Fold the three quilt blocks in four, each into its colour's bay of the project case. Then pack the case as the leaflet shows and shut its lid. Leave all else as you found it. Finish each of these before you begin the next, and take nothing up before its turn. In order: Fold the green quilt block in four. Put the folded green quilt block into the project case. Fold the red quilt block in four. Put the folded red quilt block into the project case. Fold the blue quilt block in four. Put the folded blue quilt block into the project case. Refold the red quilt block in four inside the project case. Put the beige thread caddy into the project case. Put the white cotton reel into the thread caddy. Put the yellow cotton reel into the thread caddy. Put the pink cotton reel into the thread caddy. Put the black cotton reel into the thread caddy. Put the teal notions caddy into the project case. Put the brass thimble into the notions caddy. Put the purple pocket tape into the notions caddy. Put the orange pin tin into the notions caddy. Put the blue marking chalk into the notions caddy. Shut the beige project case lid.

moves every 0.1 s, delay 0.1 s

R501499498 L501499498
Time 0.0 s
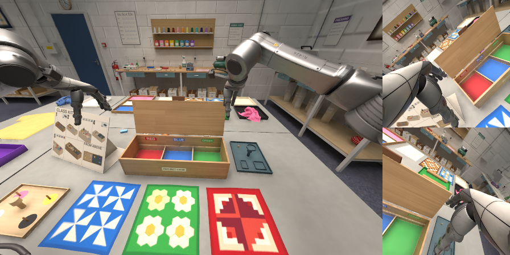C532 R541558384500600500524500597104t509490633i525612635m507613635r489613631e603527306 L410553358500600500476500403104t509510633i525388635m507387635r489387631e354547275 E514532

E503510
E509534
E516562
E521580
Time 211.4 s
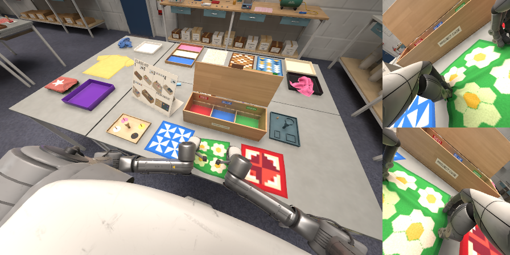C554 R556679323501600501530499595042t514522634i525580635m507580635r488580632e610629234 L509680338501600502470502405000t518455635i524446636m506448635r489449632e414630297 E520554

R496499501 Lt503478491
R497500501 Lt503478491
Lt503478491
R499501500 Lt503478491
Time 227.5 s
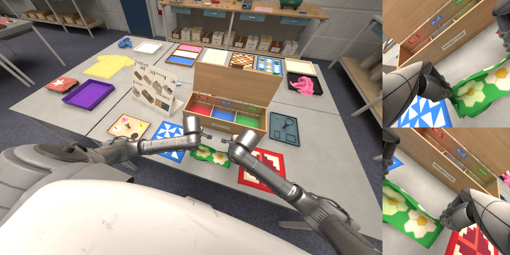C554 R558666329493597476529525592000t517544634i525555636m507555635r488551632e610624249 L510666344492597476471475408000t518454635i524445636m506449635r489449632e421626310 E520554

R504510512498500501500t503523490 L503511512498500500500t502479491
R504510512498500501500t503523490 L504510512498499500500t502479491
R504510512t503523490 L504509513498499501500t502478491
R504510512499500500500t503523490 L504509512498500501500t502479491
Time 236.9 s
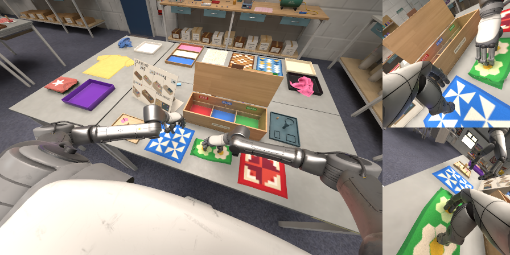C554 R533681337499600501404499527063t512510634i525589635m506590635r488590631e619597278 L482655359500600500429500429049t513482634i525417636m506416635r489416632e382598308 E520554

Ri500495500m500495500r500495500
Ri500495500m500495500r500495500
Rt501505500i500495500m500495500r500495500
Rt501505500i500495500m500495500r500495500
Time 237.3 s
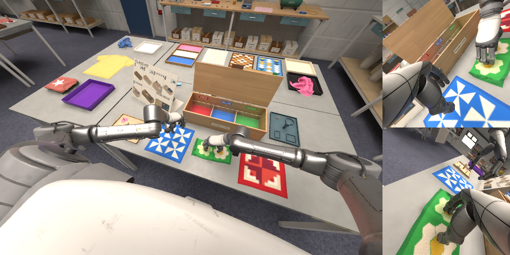C554 R534681337499600501404499527055t512512634i525584635m506584635r488583631e619597278 L482655359500600500429500429049t513482634i525417636m506416635r489416632e382598308 E520554

Rt501505500i500495500m500495500r500495500
Rt501506500i500495500m500495500r500495500
Ri500495500m500495500r500495500
Rt501506500i500495500m500495500r500495500
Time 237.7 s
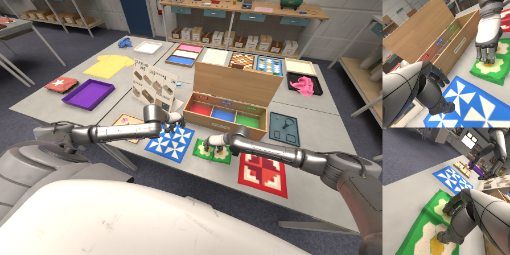C554 R533681337499600501404499527048t513514634i525578635m506578635r488577631e619597278 L482655359500600500429500429049t513482634i525417636m506416635r489416632e382598308 E520554

Rt501506500i500495500m500495500r500495500
Rt501506500i500495500m500495500r500495500
Rt501506500i500495500m500495500r500495500
Rt501506500i500495500m500495500r500495500
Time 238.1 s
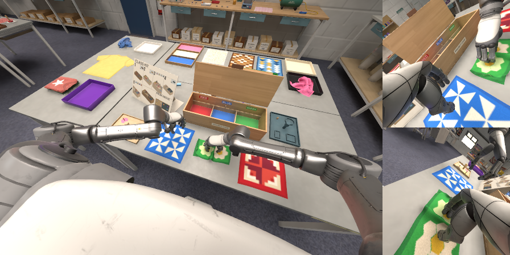C554 R533681337499600501404499527038t513517634i525573636m506571635r488570631e619597278 L482655359500600500429500429049t513482634i525417636m506416635r489416632e382598308 E520554

Rt501506500i500495500m500495500r500495500
Rt501506500i500494500m500495500r500495500
Rt501507500i500494500m500495500r500495500
Rt501507500i500494500m500495500r500495500
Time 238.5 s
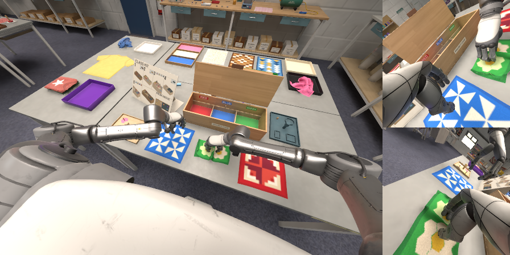C554 R533681337499600501404499527029t514521634i525567636m506565635r488564631e619597278 L482655359500600500429500429049t513482634i525417636m506416635r489416632e382598308 E520554

Rt501507500i500494500m500495500r500495500
Rt501507500i500493500m500495500r500495500
Rt501508500i500493500m500495500r500495500
Rt501508500i500493499m500495500r500495500
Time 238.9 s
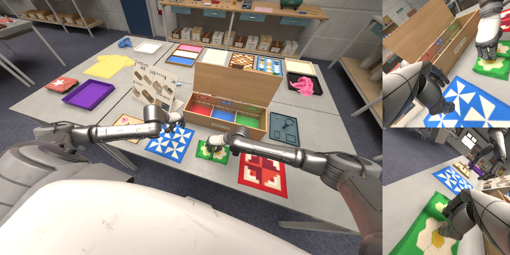C554 R533681337499600501404499527017t515527635i525560636m506559635r488557631e619597278 L482655359500600500429500429049t513482634i525417636m506416635r489416632e382598308 E520554

Rt501508500i500493498m500495500r500495500
Rt501505499i499497499m500499500
Rt502514497i498493498m500497499
Rt503523493i497489496m500494497
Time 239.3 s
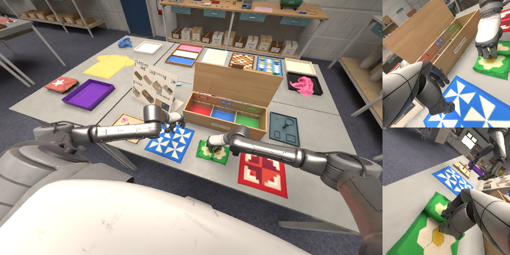C554 R533680337499600501404499527008t515530635i525553635m507554636r488552632e619597278 L482655359500600500429500429049t513482634i525417636m506416635r489416632e382598308 E520554

Rt503528491i496486494m499493497
Rt503526491m499494498
Rt503525491
Rt503525491
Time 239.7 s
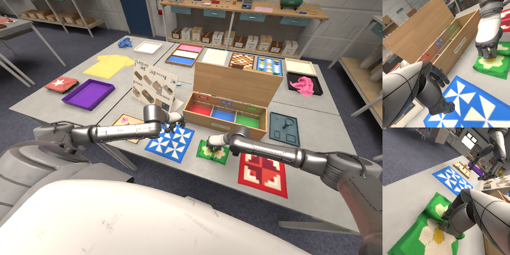C554 R533681337499600501404498527000t516534634i521550634m506551634r488551632e619597278 L482655359500600500429500429049t513482634i525417636m506416635r489416632e382598308 E520554

R502504498499500500500t503525491
Rt503525491
Rt503525491
Rt503525491
Rt503525491
Rt503525491
Rt503525491
Rt503525491
Rt503525491
Rt503525491
Rt503525491
Rt503525491
Rt503525491
Rt503525491
R502500498t503525491
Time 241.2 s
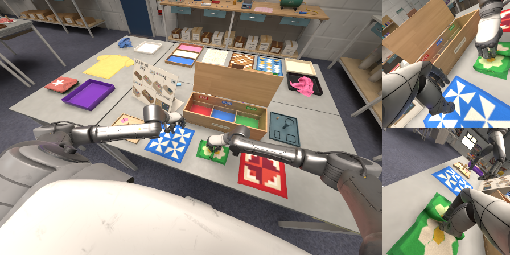C554 R533681337498600501404498527000t516534634i520550634m506551634r488551632e619597278 L482655359500600500429500429049t513482634i525417636m506416635r489416632e382598308 E520554

R502496498t503525491
R502490498500500499500t503525491
R501484499t503525492
R500481499500500499500t503525491
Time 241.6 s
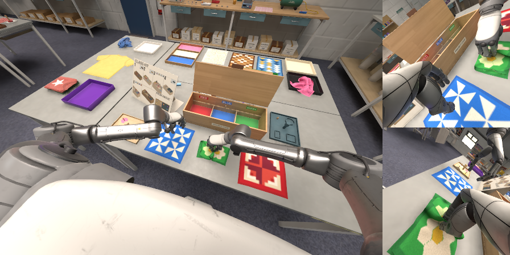C554 R534678336499600501404499527000t516535634i520550634m506551634r488551632e620595277 L482655359500600500429500429049t513482634i525417636m506416635r489416632e382598308 E520554

R500481499t503525491i501488495m500495497
R500481499t503525491
R501481500t503525491
R501482500499501500500t503525491
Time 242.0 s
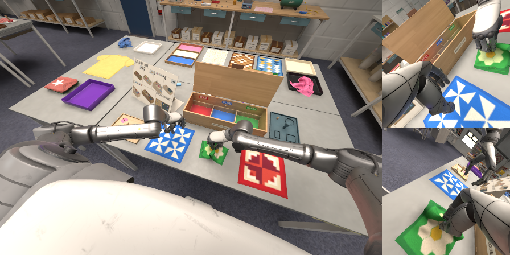C554 R534670337500600501404500527000t516535634i520550634m506551634r488551632e622592278 L482655359500600500429500429049t513482634i525417636m506416635r489416632e382598308 E520554

R501482499t503525491
R502482499500501500500t503525491
R503481499t503525491
R503482500500501500500t503525491
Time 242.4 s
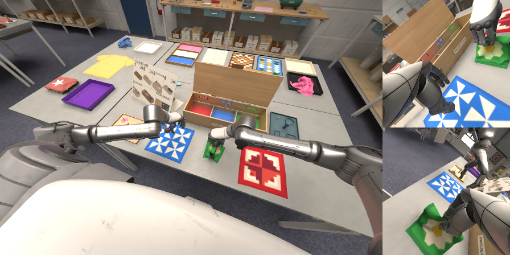C554 R534662337500600500404500528000t516535634i520550634m506551634r488551632e624588279 L482655359500600500429500429049t513482634i525417636m506416635r489416632e382598308 E520554

R502482500t503525491
R503482500500501500500t503525491
R504481500500501500500t503525491
R504482500t503525491
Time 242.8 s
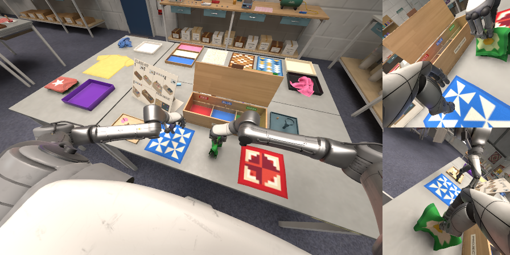C554 R535655337500600500404500529000t516535634i520550634m506551634r488551632e626584279 L482655359500600500429500429049t513482634i525417636m506416635r489416632e382598308 E520554

R503482500500501500500t503525491
R503482500t503525491e505486503
R504482500500501500500t503525491
R504485499t503525491
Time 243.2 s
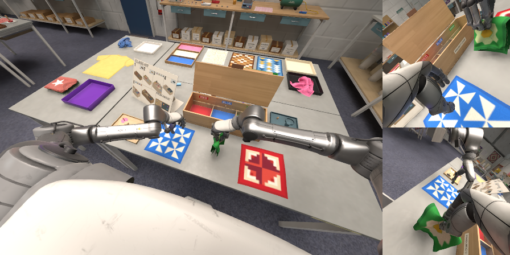C554 R537647338500600500405500531000t516535634i520550634m506551634r488551632e629579279 L482655359500600500429500429049t513482634i525417636m506416635r489416632e382598308 E520554

R503488500t503525491
R502493499t503525491
Rt503525491
R500499499t503525491
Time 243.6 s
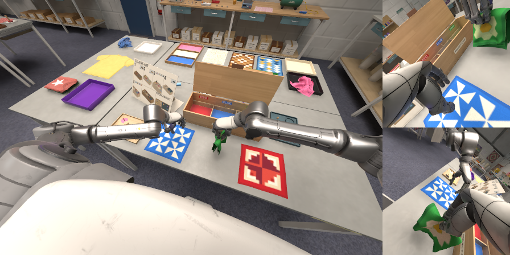C554 R538643338500600500405500531000t516535634i520550634m506551634r488551632e630575279 L482655359500600500429500429049t513482634i525417636m506416635r489416632e382598308 E520554

Rt503525491
Rt503525491
Rt503525491
Rt503525491
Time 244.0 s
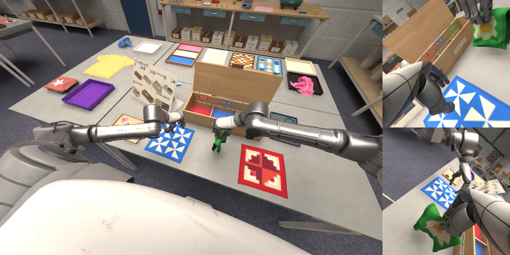C554 R538643338500600500405500531000t516535634i520550634m506551634r488551632e630575280 L482655359500600500429500429049t513482634i525417636m506416635r489416632e382598308 E520554

Rt503525491
Rt503525491
Rt503525491
Rt503525491
Rt503525491
R501498499t503525491
R503491501500501499500t503525491 L501496498500498500500
R506482503499501497500t503525491 L502493496500497500500
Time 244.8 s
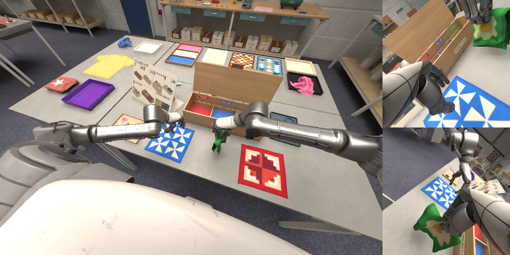C554 R538643338500600500405500531000t516535634i520550634m506551634r488551632e630575280 L482655359500600500429500429049t513482634i525417636m506416635r489416632e382598308 E520554

R509475506499500496500t503525491 L504491494500495500500
R511471509498500496500t503525491 L505490494500494500500
R512471511498501495500t503525491 L504489494500494500500
R512474512498501495500t503525491 L503489494501494500500
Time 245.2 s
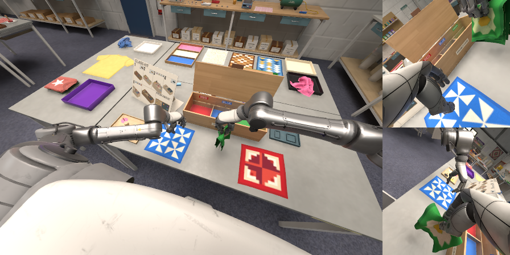C554 R541633341505600498405506532000t516535634i520550634m506551634r488551632e631567282 L483652358500600500434500425049t513482634i525417636m506416635r489416632e383599308 E520554

R513480513498500495500t503525491 L503490494501493500500
R514485514498500495500t503525491 L504491495500493500500
R514491515499500495500t503525491 L504493495500494500500
R515495516499500496500t503525491 L503493495500494501500
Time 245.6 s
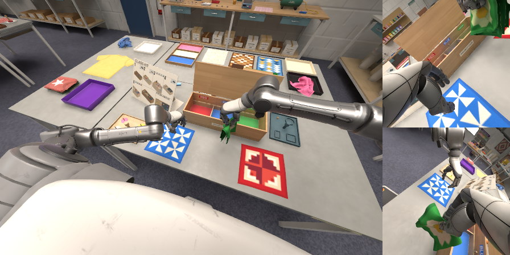C554 R547625347513599495406514532000t516535634i520550634m506551634r488551632e630558286 L484648356501600500442500418049t513482634i525417636m506416635r489416632e385602307 E520554

R516496518499500496500t503525491 L503494495500494501500
R516496519499500496500t503525491 L504494495500494500500
R517497520499500496500t503525491 L503494495500494500500
R518497521499500495500t503525491e489492511 L503494495500494500500e508504504
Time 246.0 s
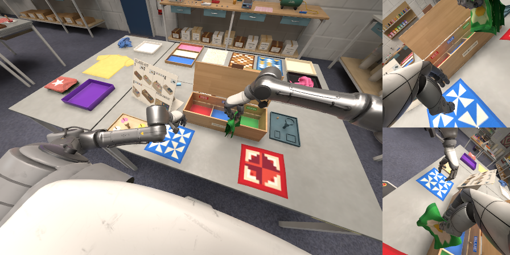C554 R554623355518598493407520532000t516535634i520550634m506551634r488551632e627555289 L485645354500600500450500413049t513482634i525417636m506416635r489416632e387605307 E520554

R519498522499500495500t503525491e488493512 L503495496500494500500
R520498524499500496500t503525491e487496512 L502495496500494501500
R519498526499500496500t503525491 L502496496500493501500
R519498526499500496500t503525491 L502496497500494500500
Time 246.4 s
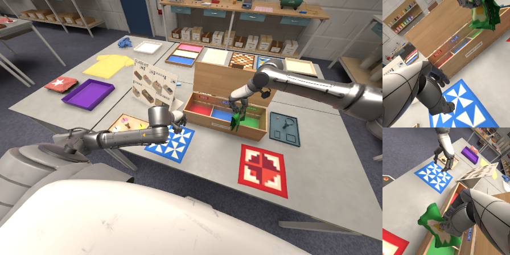C554 R562622365524597491409526531000t516535634i520550634m506551634r488551632e623552293 L486643353500600500458500409049t513482634i525417636m506416635r489416632e390608307 E520554

R516498522500500496500t503525491 L502497497500495500500
R512498516500500497500t503525491 L502498497500496500500
R507499507t503525491 L501499497
Rt503525491
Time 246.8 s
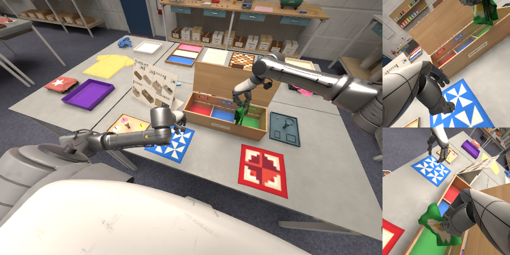C554 R569622375529595489410531531000t516535634i520550634m506551634r488551632e617552298 L487643352500600500466500406049t513482634i525417636m506416635r489416632e393610307 E520554

R501499498501500499500t503525491
Rt503525491
Rt503525491
Rt503525491
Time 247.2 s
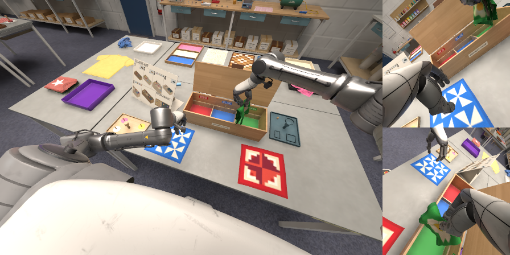C554 R570622376530595490410532531000t516535634i520550634m506551634r488551632e616552298 L487643352500600500466500406049t513482634i525417636m506416635r489416632e393611307 E520554

Rt503525491
Rt503525491
Rt503525491
Rt503525491 B502495500
Rt503525491 B508485500
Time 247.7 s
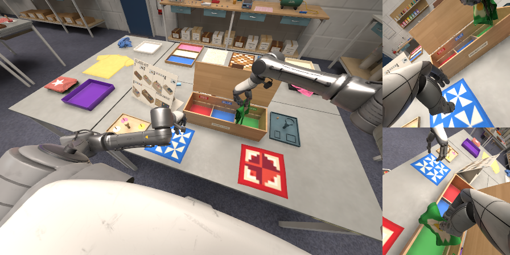C554 R570622376530595490410532531000t516535634i520550634m506551634r488551632e616552298 L487643352500600500466500406049t513482634i525417636m506416635r489416632e393611307 E520554

Rt503525491 B516471501
Rt503525491 B522460501
Rt503525491 B525452500
Rt503525491 B527450500
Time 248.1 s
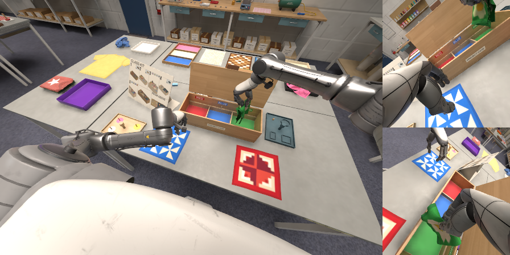C554 R572622376530595490410532531000t516535634i520550634m506551634r488551632e619552298 L488643352501600500466500406049t513482634i525417636m506416635r489416632e396611308 E520554

Rt503525491 B526452500
Rt503525491 B522458500
Rt503525491 B517468500
Rt503525491 B510481500
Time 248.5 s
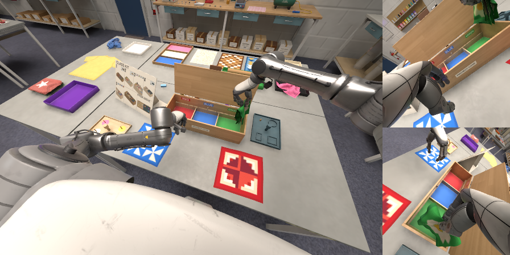C554 R569622376529595490410531531000t516535634i520550634m506551634r488551632e615552298 L486643351500600500466500406049t513482634i525417636m506416635r489416632e391610307 E520554

R496498499t503525491
Rt503525491
Rt503525491
Rt503525491
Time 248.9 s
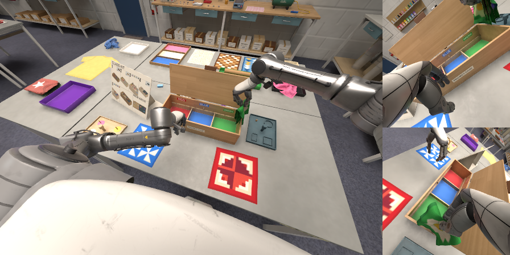C554 R569622376530595490410531531000t516535634i520550634m506551634r488551632e616552298 L486643351500600500466500406049t513482634i525417636m506416635r489416632e392610307 E520554

Rt503525491
Rt503525491
Rt503525491
Rt503525491
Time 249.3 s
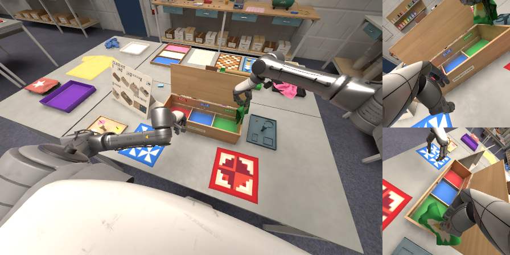C554 R570622376530595490410531531000t516535634i520550634m506551634r488551632e616552298 L487643352500600500466500406049t513482634i525417636m506416635r489416632e393611307 E520554

Rt503525491
Rt503525491
Rt503525491
Rt503525491
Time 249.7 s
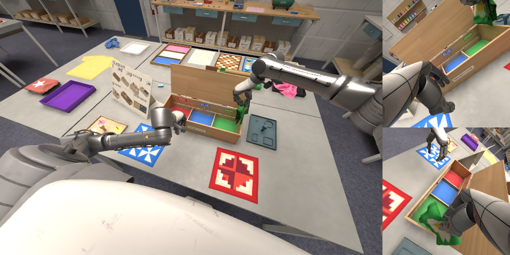C554 R570622376530595490410532531000t516535634i520550634m506551634r488551632e617552298 L487643352500600500466500406049t513482634i525417636m506416635r489416632e393611307 E520554

Rt503525491
Rt503525491
Rt503525491
Rt503525491
Rt503525491
Rt503525491
Rt503525491
Rt503525491
Rt503525491
R499500499t503525491
R494502500t503525491
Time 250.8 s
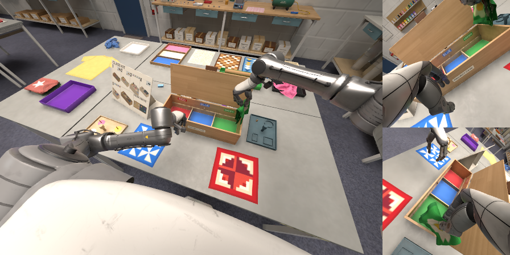C554 R570622376530595490410532531000t516535634i520550634m506551634r488551632e616552298 L487643352500600500466500406049t513482634i525417636m506416635r489416632e393611307 E520554

R489505502t503525491
R486508503t503525491
R486510503t503525491
R491512501t503525491
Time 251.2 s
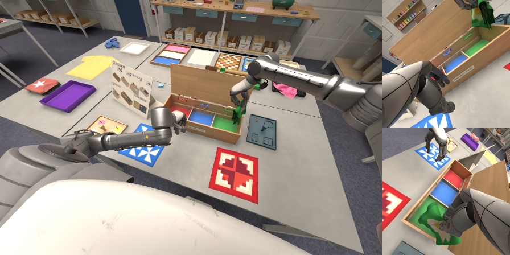C554 R566625377530595490410532531000t516535634i520550634m506551634r488551632e613554300 L487643352500600500466500406049t513482634i525417636m506416635r489416632e393611307 E520554

R496514499t503525491
R500517498500500499500t503525491
R503518498500500498500t503525491
R503519497500500498500t503525491
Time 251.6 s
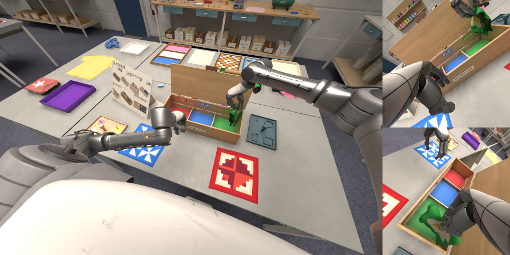C554 R563631378530595490410532531000t516535634i520550634m506551634r488551632e610558302 L487643352500600500466500406049t513482634i525417636m506416635r489416632e393611307 E520554

R504519497500500498500t503525491
R506518497500500498500t503525491
R508516496500500498500t503525491e496506502
R510516495499500497500t503525491
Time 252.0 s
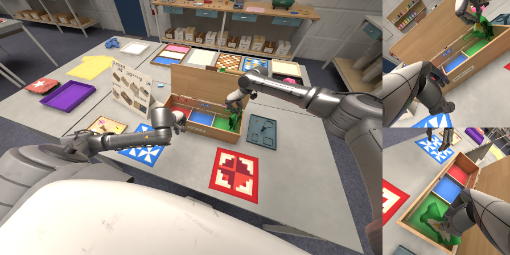C554 R565639377533594489412535531000t516535634i520550634m506551634r488551632e609562302 L487643352500600500466500406049t513482634i525417636m506416635r489416632e393611307 E520554

R511516495499500497500t503525491
R509517496499500497500t503525491
R506516497500500497500t503525491
R502517498t503525491
